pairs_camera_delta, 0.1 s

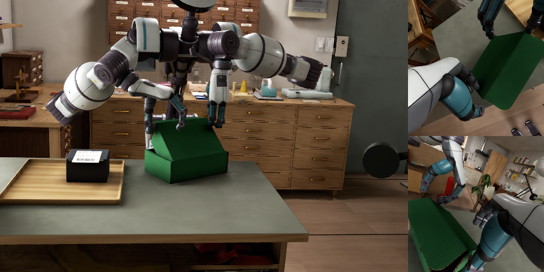R -106 -35 1467, 28 90 33, 92 -16 -36, 85, tips 14 -14 150, 30 91 155, 6 92 155. L 27 -67 1604, -15 71 68, -14 -70 70, 40, tips 21 -28 153, 30 -88 154, 6 -89 155. Base. Camera 1361, 6 -97 -24

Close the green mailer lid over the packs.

R: position x=-5 y=-4 z=-17 rotation rx=+0.2 ry=-1.6 rz=+0.1 grip=+1 thumb thumb_x=+0 thumb_y=+0 thumb_z=+0 index index_x=+0 index_y=+0 index_z=+0 middle middle_x=+0 middle_y=+0 middle_z=+0 | L: position x=+0 y=+1 z=+0 grip=+1 thumb thumb_x=+0 thumb_y=-1 thumb_z=+0 index index_x=+0 index_y=+0 index_z=+0 | base forward=+0 left=+0 turn_left=+0.0
